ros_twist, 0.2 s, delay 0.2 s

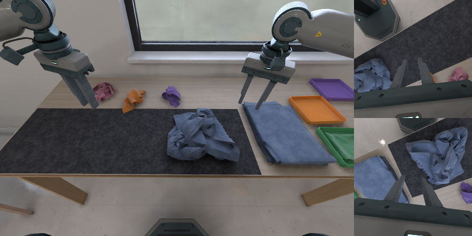R 533 -269 257, 0 0 -100, 51 86 0, 50. L 490 290 297, 0 0 -100, 34 94 0, 30. Base. Head 0 49. Camera 133 0 630, 66 0 -75, 0 -100 0

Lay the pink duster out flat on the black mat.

right_twist: {linear: {x: 0.000, y: 0.000, z: 0.000}, angular: {x: 0.00, y: 0.00, z: 0.00}}
right_gripper: {position: 0.050}
left_twist: {linear: {x: 0.000, y: 0.000, z: 0.000}, angular: {x: 0.00, y: 0.00, z: 0.00}}
left_gripper: {position: 0.030}
cmd_vel: {linear: {x: 0.005, y: 0.311}, angular: {z: 0.00}}
head: {pan: 0.00, tilt: 0.00}
